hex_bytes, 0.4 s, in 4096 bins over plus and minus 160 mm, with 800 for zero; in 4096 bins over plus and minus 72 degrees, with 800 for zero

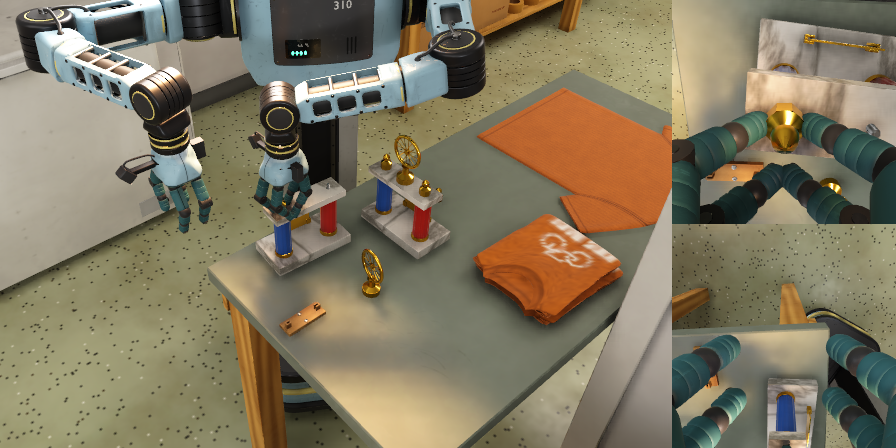R -255 745 856, 0 100 0, -61 0 79, 49, tips 19 -33 131, 19 33 131, -19 32 131, -19 -32 131. L -93 832 961, 0 100 1, 75 0 67, 15, tips 18 16 130, 19 -15 130, -19 -6 130, -19 4 131. Base. Camera 985, 0 67 74, 100 0 0

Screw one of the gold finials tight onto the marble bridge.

8008008008008008008D98008008008008008008008008008008008008047E08048037FA8FCFFD800800800800800800800800800800800800800800800
